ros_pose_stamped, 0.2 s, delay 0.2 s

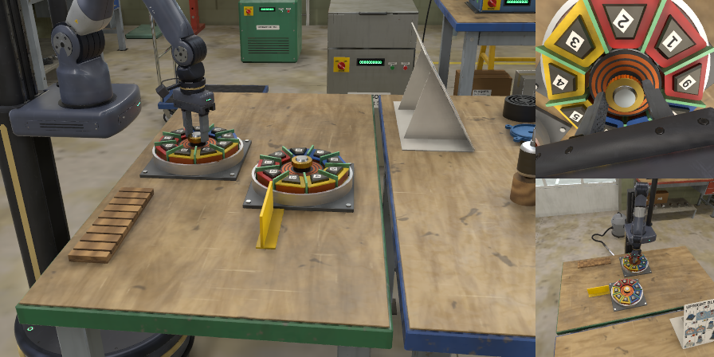R 408 -119 73, 1 0 -100, -84 54 -1, 49. Base. Camera 813 -1547 641, -14 89 -43, 99 14 -3
pose: {position: {x: 0.4078, y: -0.1186, z: 0.0725}, orientation: {x: -0.478, y: 0.878, z: -0.004, w: 0.003}}
gripper: {position: 0.0493}
base: {forward: 0.0000, left: 0.0000, turn_left: 0.000}

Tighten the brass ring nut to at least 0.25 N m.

pose: {position: {x: 0.4081, y: -0.1176, z: 0.0728}, orientation: {x: -0.294, y: 0.956, z: -0.002, w: 0.003}}
gripper: {position: 0.0341}
base: {forward: -0.0001, left: -0.0002, turn_left: 0.000}
